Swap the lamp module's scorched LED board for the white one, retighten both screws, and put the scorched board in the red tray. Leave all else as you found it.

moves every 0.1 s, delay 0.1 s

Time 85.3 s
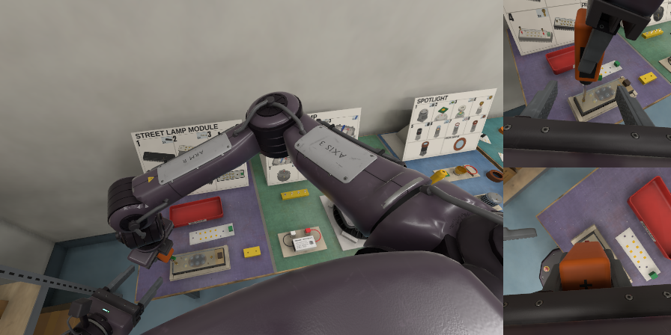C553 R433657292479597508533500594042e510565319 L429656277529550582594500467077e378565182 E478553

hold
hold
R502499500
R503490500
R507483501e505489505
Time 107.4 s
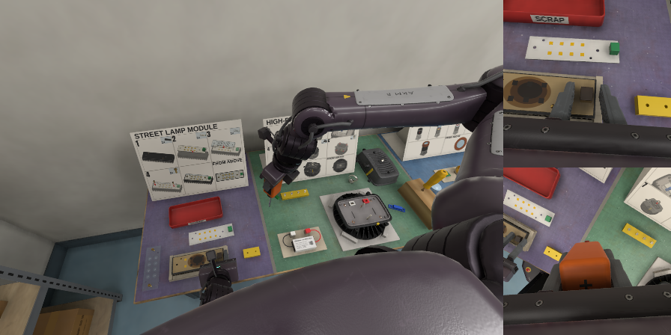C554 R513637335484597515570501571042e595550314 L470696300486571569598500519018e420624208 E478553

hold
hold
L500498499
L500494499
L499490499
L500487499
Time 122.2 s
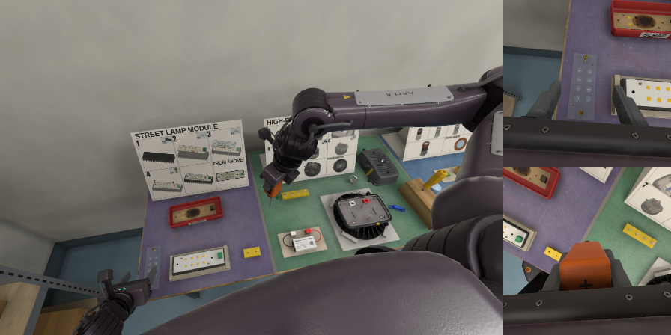C554 R514638335484597515570500571042e595550315 L412683283489574566598499518068e383585186 E478553

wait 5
L501499499
hold
hold
L501500499
hold
L500504501
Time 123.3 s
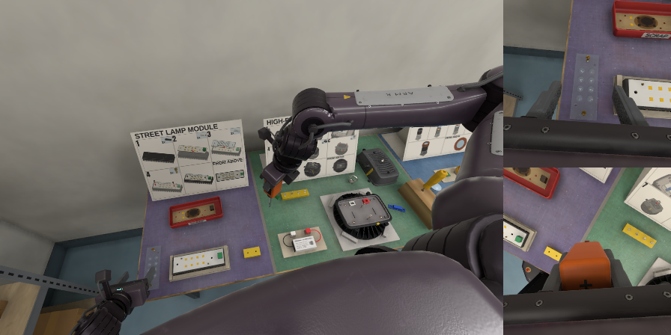C554 R514638335484597515570501571042e595550314 L412683283488574566598499518068e382585186 E478553

L499512505
L499520510501500501500
L498528514
L498528514500499501500
L499523510
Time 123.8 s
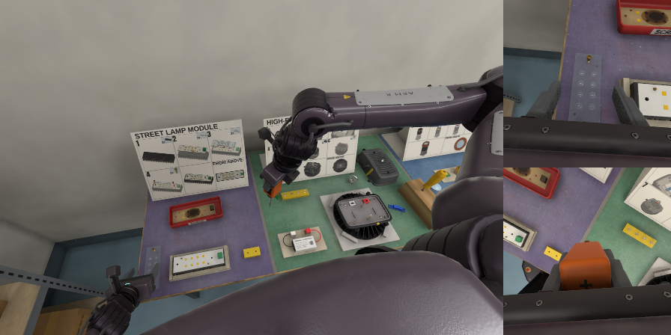C554 R514638335484597515570501571042e595550314 L411695289487574566598500519068e388597190 E478553

L499518507
L499516505
L499514504
L499512504
L499509502
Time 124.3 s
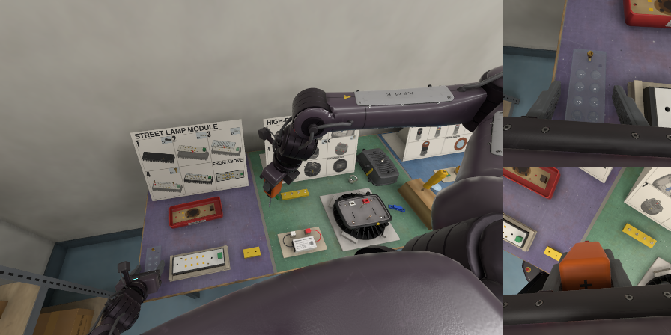C554 R514638335484597515570501571042e595550314 L410704292487574566598501519068e392603194 E478553

hold
L501500499
L501499499500500500477
hold
hold
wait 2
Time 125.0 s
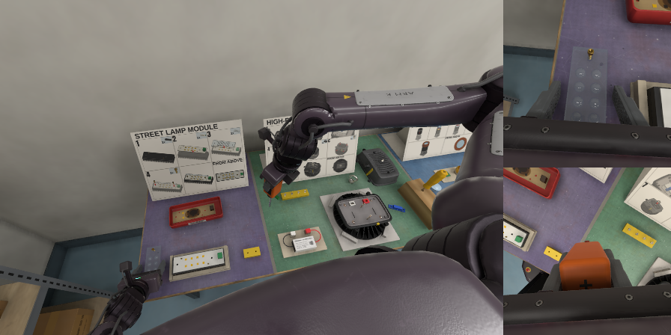C554 R514638335484597515570501571042e595550314 L410705292487574566598501519066e393604194 E478553

hold
hold
hold
L500500499500500500493
L500500499500500500504
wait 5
L500490499
L500479499
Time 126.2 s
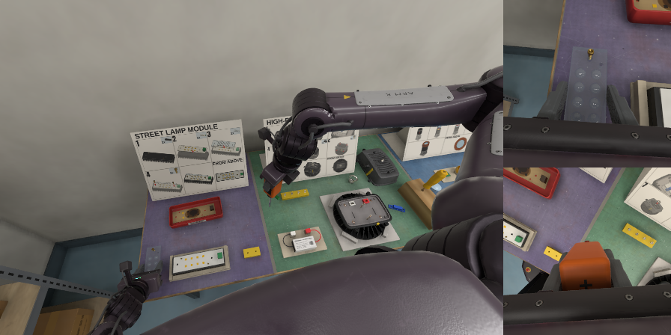C554 R513638335484597515570501571042e595550314 L410704292487574566598501519051e392603194 E478553

L499471499
L501468499501501500500
L503473500501503500500
L506482500500506500500
L510492501500510500500
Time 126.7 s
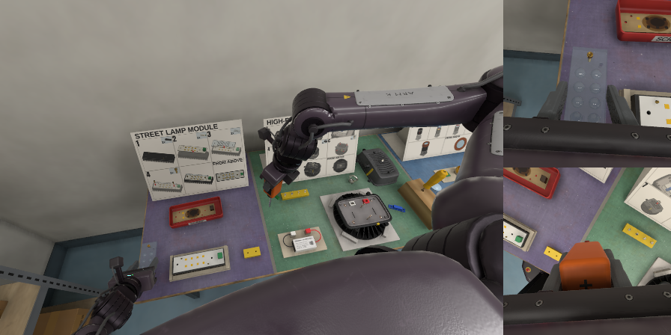C554 R514638335484597515570501571042e595550314 L411690293489574566599501516051e386594191 E478553

L513498502500514500500
L515500501500517500500
L516500501500518500500
L517500500500518499500
L517500500500518499500
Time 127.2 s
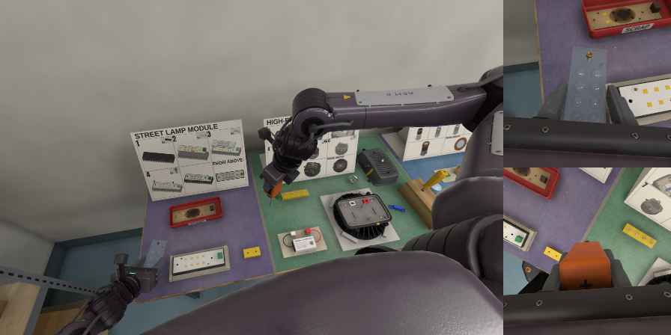C554 R514638335484597515570501571042e595550314 L419690294508574567599501487051e384592193 E478553

L517500500500518500500
L517500500500518500500
L517500500500518500500
L518500500500518500500
L517499500500518500500
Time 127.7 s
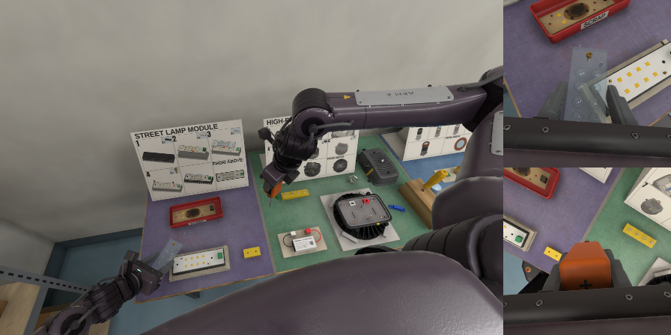C554 R514638335484597515570501571042e595550314 L428690294531574560589501454051e382592198 E478553

L517499499500518500500
L516500499500518500500
L516500499500518500500
L516500499500518500500
L516500498500518500500
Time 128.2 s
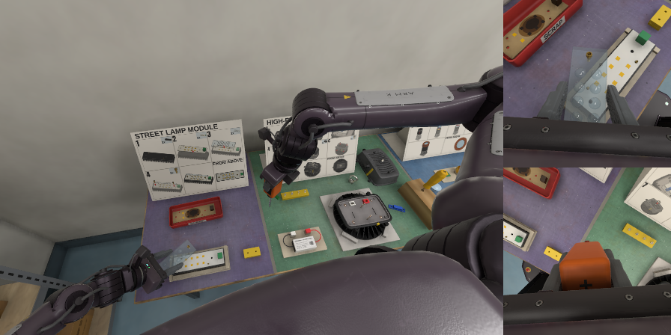C554 R514638335484597515570501571042e595550314 L437690294549574546568501426051e382594205 E478553

L516500499500518500500
L516500499500518500500
L515500498500519500500
L515500498500518500500
L514499498500516500500
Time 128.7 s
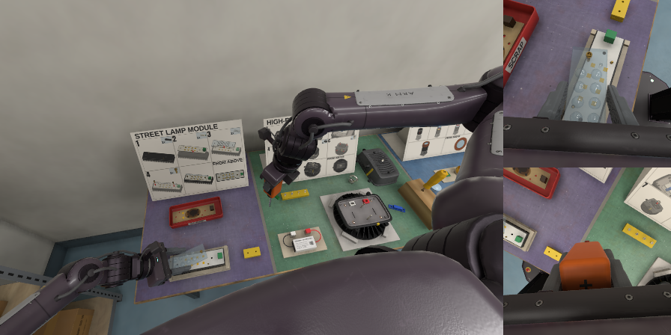C554 R514638335484597515570501571042e595550314 L446691294562574526538501407051e384597217 E478553

L511499498500514500500
L508500498499510500500
L505500499500507500500
L503499499
hold
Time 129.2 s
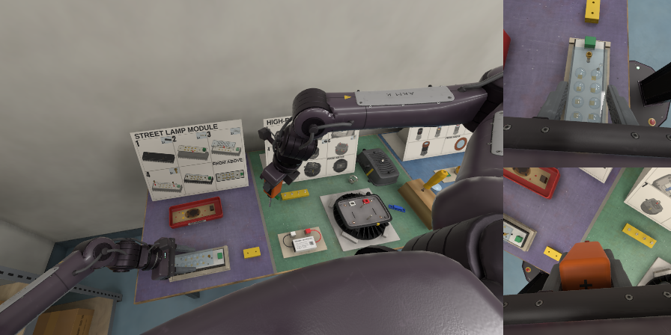C554 R514638335484597515570501571042e595550314 L450691293566574512518501402051e386598224 E478553

hold
hold
L501503499499499500500
L502506500
L502506500e502500507
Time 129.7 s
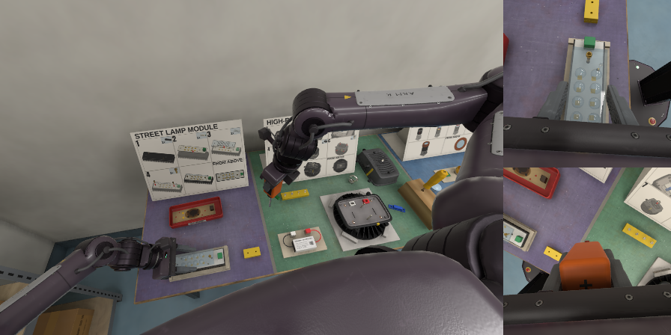C554 R514638335484597515570501571042e595550314 L451693294566574512519499402051e386599225 E478553

L501504499e500497507
L499504499e500498506
L500504498e500499505
L500504499e500499506
L500503499e500498506
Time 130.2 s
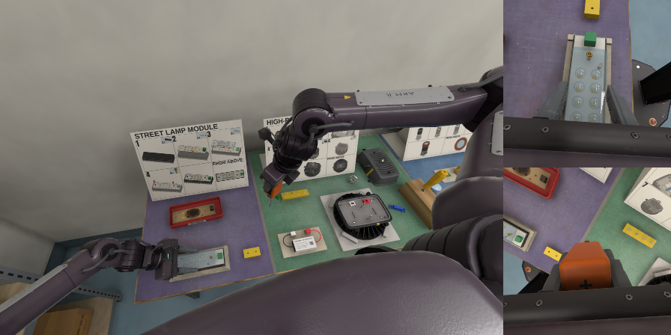C554 R514637335484597515570501571042e595550314 L451695294566574512519500402051e386598228 E478553

L500502499
hold
hold
L500501499500500501521
hold
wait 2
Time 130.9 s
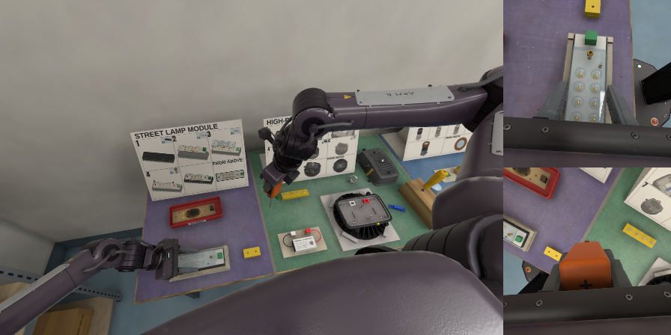C554 R514637335484597515570501571042e595550314 L451696294566574513519500402051e386597229 E478553

hold
hold
L500499498
hold
L500494498
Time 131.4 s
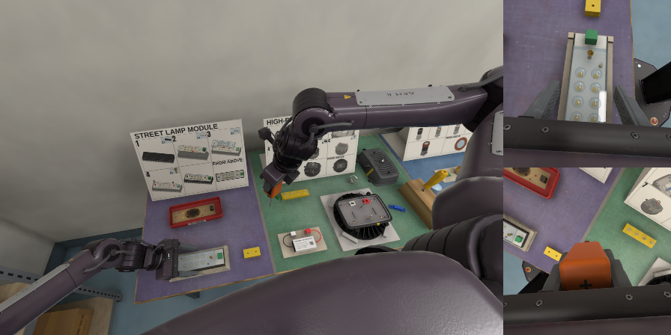C554 R514637335484597515570501571042e595550314 L451696294565575513519500402072e386597228 E478553

L500485499500499500500
R496499496500499500500 L498479499500498499505
R487500492500498500500 L497477497501496498500
R476501486501496500500 L495479494502492498500
R466502480501495500500 L492482491503488497500
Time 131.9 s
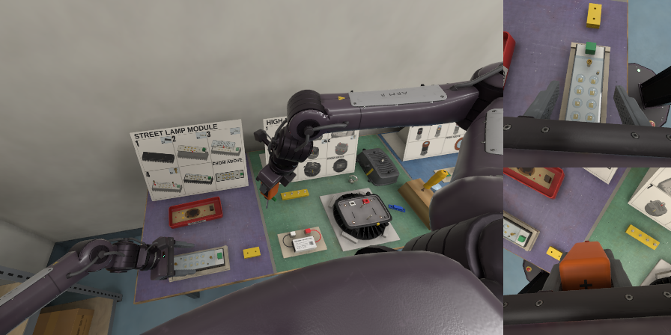C554 R508638332483597515568500573042e590550317 L449686293566573518526501403072e381592221 E478553

R459502475500494500500e458499523 L490483490503485496500
R455502474500493500500e451500523 L489482489503483496500
R454503474500492500500e449503519 L488481490504483496500
R455504473500492500500e446504516 L488481490504483496500
R456504474500493501500e448504511 L489481489504483495500
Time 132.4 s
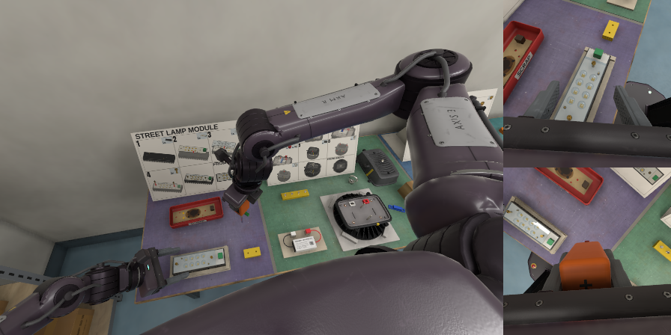C554 R484641319482598513558500582042e564552329 L444677288561567542554503416077e377584203 E478553

R456503474500493501500e449505506 L489480489504483495500
R455503474500493501500e448504502 L489479490504483496500
R455503474500493500500 L489480490504483496500
R456503474500493500500 L489482489504483496500
R456503474500493501500 L488481489504483496500
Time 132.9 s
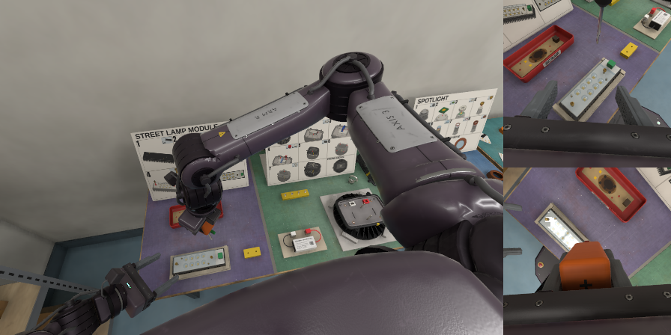C554 R459644305481598510546500589042e535555329 L437666282549558565579503438077e376571191 E478553

R457503475500493501500 L488480489504483496500
R457503475500493501500e454503483 L489481489504483496500
R462504477500493501500 L490484490504485497500
R469503482501494500500 L491486492503487498500
R480505488500497500500 L497494501502492498500
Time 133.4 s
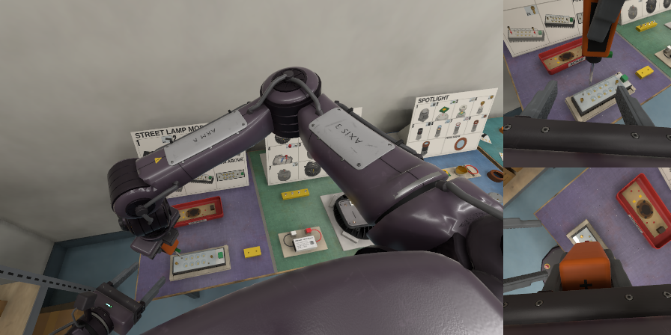C554 R436646293479598508534500594042e513557321 L430656277530551580593500464077e376562187 E478553

R492509494500499501500 L506506515501497499500
R500508499 L510514525
L512516527
L511515525
L508512520
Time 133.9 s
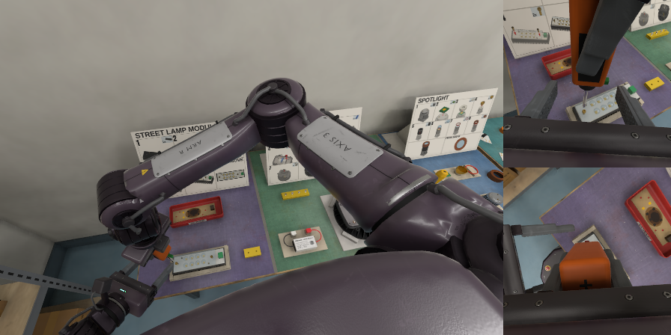C554 R434650291478597508534500594042e511559319 L434663289529550581594500467077e378576190 E478553

L503507514
L497504508
L492501505
L492499503
R503499499 L493499503
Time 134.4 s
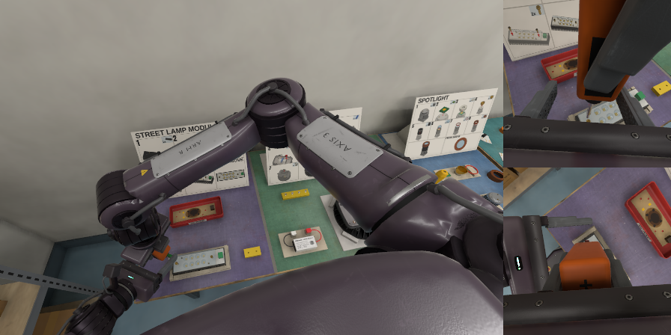C554 R433650292478597508534500594042e511559319 L432665294529550581594499467077e378579193 E478553

hold
L501498496
L504494489
L505490481
L504486474
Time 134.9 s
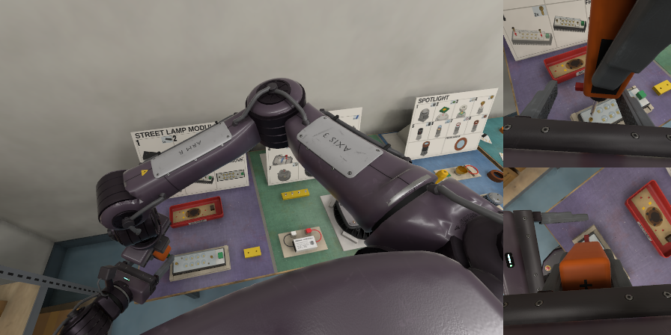C554 R434650291479597508534500594042e511559319 L432663290529550581594500467077e378576191 E478553

L500484471
L497483472
L496486478
L497491485
L500494491
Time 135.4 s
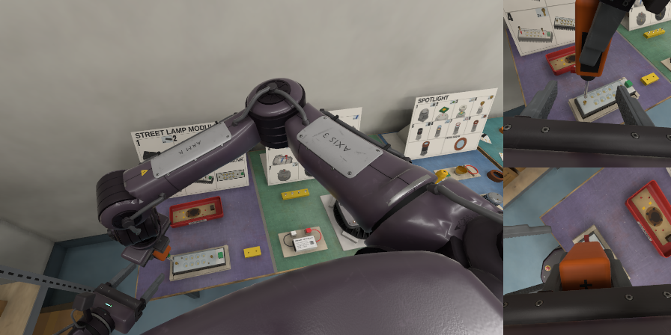C554 R434650292479597508534500594042e511559319 L430656278529550581594500467077e376563187 E478553

hold
hold
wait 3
L502500499
hold
hold
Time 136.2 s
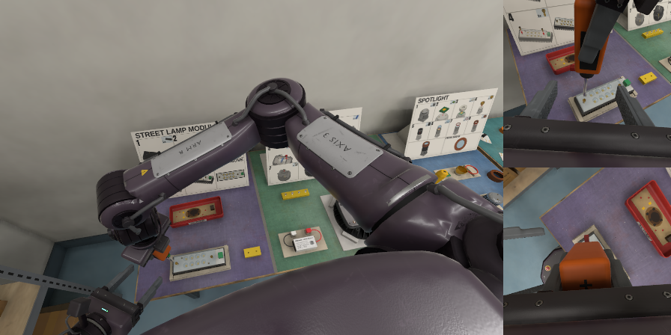C554 R434650292479597508534500594042e511559319 L430655277529550581594500467077e376562187 E478553

hold
R503504500500499500500
R504510500
R503510500
R502506499
R502504499
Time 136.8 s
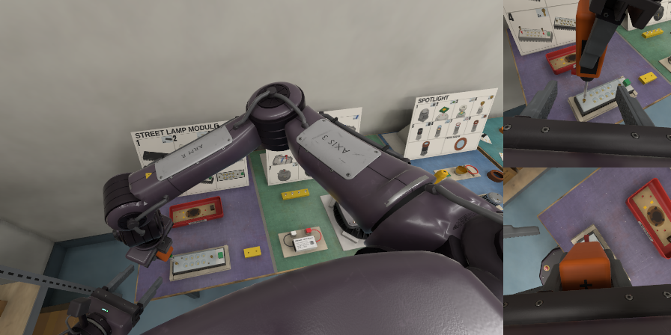C554 R434654292479597507533500594042e511562319 L430655277529550581594500467077e376562187 E478553

R502503499
R502502499
R501502499
R502504500
R502507500
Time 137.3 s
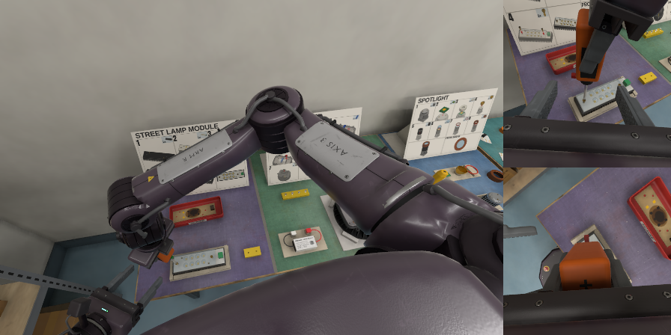C554 R434656292479597507533500594042e510563319 L430655277529550581594500467077e376562187 E478553

R502508500
hold
hold
hold
R502508500
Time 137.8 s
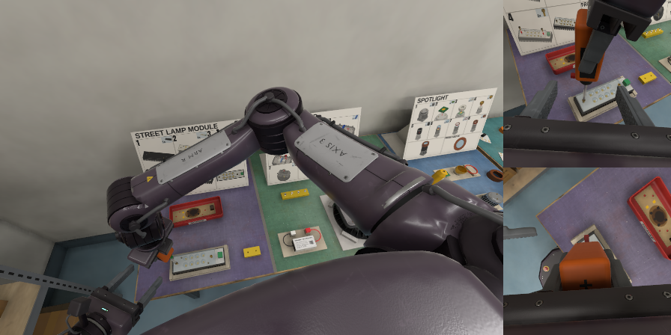C553 R433656292479597507533500594042e510563319 L429655277529550581594500467077e375562187 E478553

hold
hold
R503509500
hold
hold
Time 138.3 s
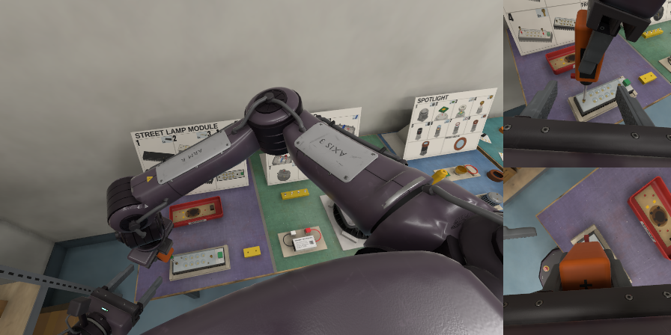C553 R433656292479597507533500594042e510563319 L429655277529550581594500467077e375562188 E478553

hold
hold
R502509500
hold
hold
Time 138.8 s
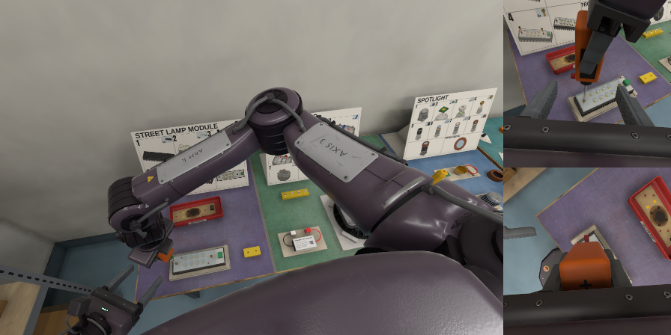C553 R433656292479597507533500594042e510563319 L429655277529550581594500467077e375562188 E478553

hold
hold
R502509500
hold
hold
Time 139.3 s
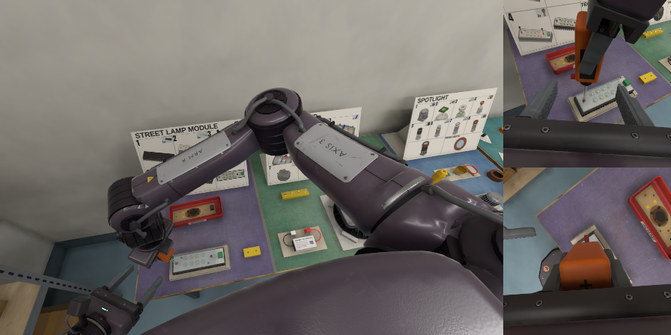C553 R433657292479597507533500594042e510563319 L429655277529550581594500467077e375562187 E478553

hold
hold
hold
hold
hold
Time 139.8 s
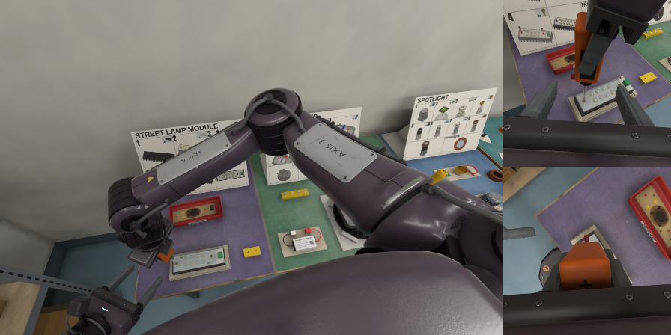C553 R433657292479597507533500595042e510563319 L429655277529550581594500467077e375562187 E478553

hold
hold
hold
hold
hold
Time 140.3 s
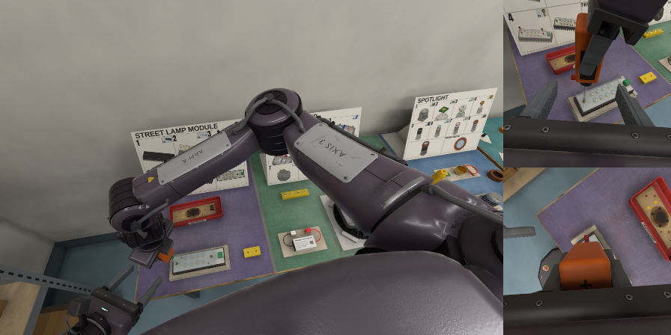C554 R433657292478597507531500595042e510563319 L429655277529550581594500467077e375562187 E478553

hold
hold
hold
R503503499500501500500
R503500499500499500500e500498500
R503498499500496500500e499494500
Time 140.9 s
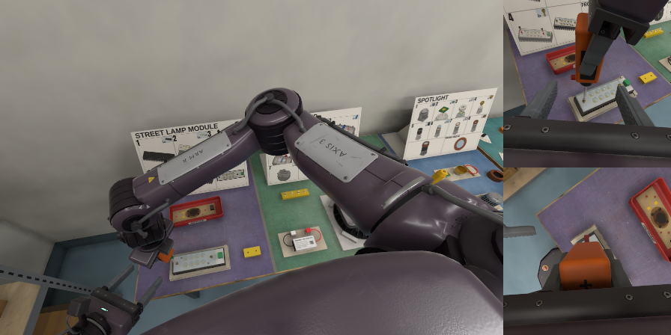C554 R434657292478597507530500595042e511563319 L430655277529550581594500467077e376562187 E478553

R502497499500494500500
hold
R502495499501498500500
R502493498
R502491499
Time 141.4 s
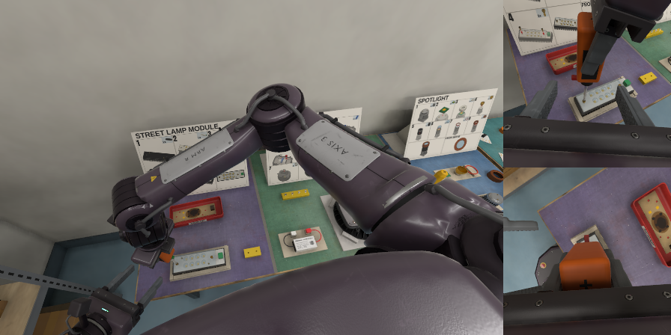C554 R434656292478597506524499597042e511561319 L430655277529550581594500467077e376562187 E478553

R504488500
R508486501
R518489503
R531495505
R543499507
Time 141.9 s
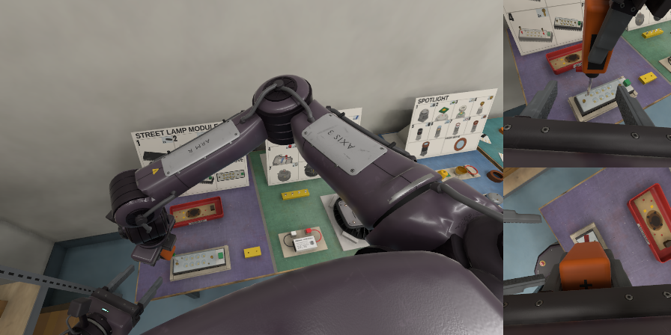C554 R440651293478597506524499597042e518559324 L430655277529550581594500467077e376562187 E478553

R550499508e540495516
R546499507e538495513
R537500505e531495509
R523505503
R510508501
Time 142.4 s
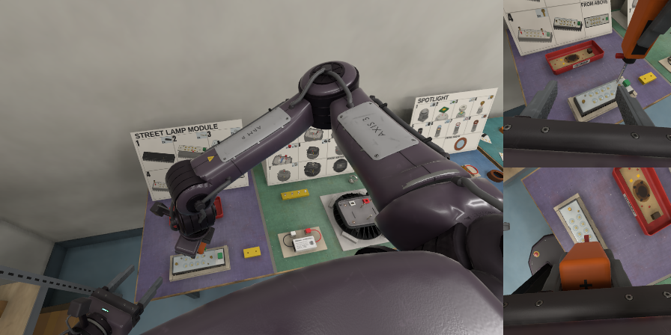C554 R461652296477597506524500597042e535557329 L429655277529550581594500467077e375562187 E478553

R504509499
R502506500
R502504500
R502504500
R502505499
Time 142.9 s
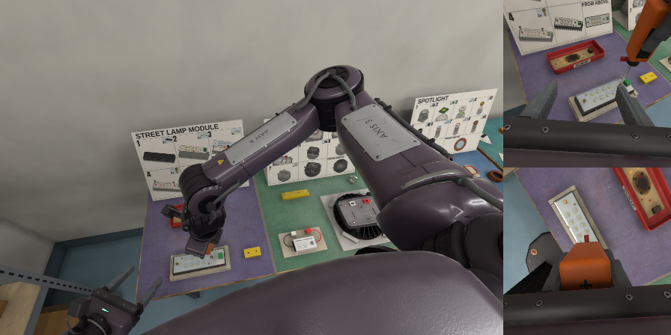C554 R463656297478597506524500597042e537560329 L430656277529550581594500467077e376562187 E478553

R502507500
R502508500500500500500
hold
R502508500
hold
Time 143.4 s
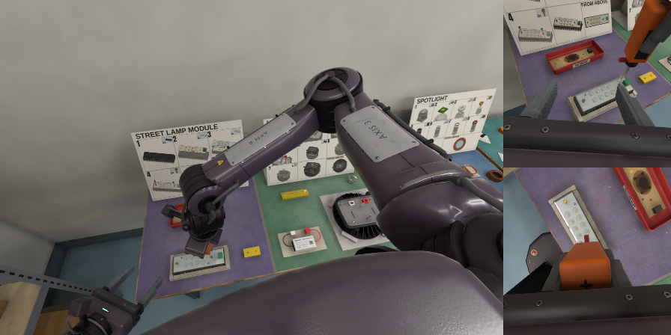C553 R462657297478597506524500597042e536560330 L429656277529550581594500467077e375563188 E478553

hold
hold
R502508499
hold
R502508500
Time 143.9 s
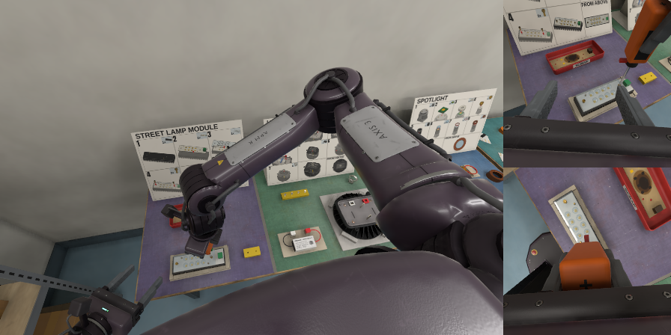C553 R462657297478597506524500597042e536560330 L429656277529550581594500467077e375563187 E478553

R502509500
hold
hold
hold
hold
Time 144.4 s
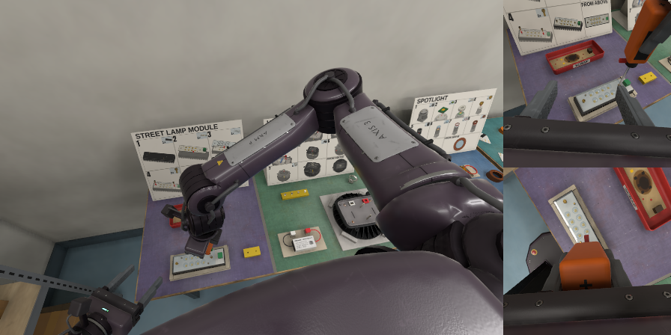C553 R462657297478597506524500597042e536560330 L429656277529550581594500467077e375563188 E478553

hold
R502509499
hold
hold
hold
